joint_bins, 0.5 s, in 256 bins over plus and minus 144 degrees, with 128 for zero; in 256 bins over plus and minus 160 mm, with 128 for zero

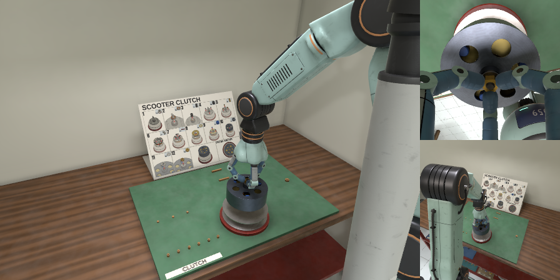R joints -12 9 121 -2 42 150, 373 84 152, 0 0 -100, -73 -69 0, 13, tips 0 -16 132, 14 8 132, -11 7 132. Torso joints 280. Base. Camera -172 471 654, 79 -38 -48, -42 -91 1

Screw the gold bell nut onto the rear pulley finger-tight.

128 128 128 128 128 128 36 128 125 128 130 129 128 125 129 128 128 128 128 128
